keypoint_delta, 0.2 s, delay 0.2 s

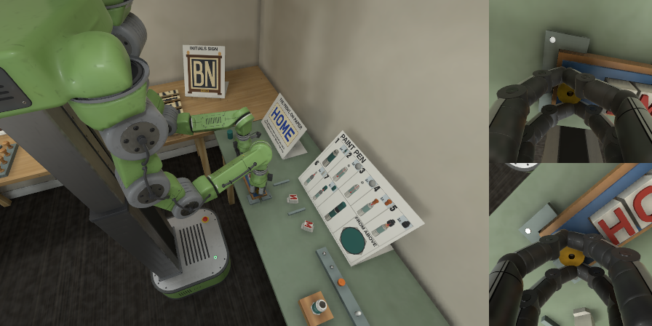R 49 878 550, 0 100 0, 32 0 95, 0, tips 20 -6 147, 18 1 145, -18 9 148, -18 1 144. L -15 878 734, 1 100 0, 47 -1 -88, 0, tips 19 -2 144, 18 -9 149, -18 -2 144, -18 6 148. Base. Camera 920, -1 78 63, 100 1 0

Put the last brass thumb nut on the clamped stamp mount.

R500500500484499510517499489t499510494i500491495m500484492r500506496 L500500501482500499517500501t499498499i500518491m500508497r500485492 B500500500
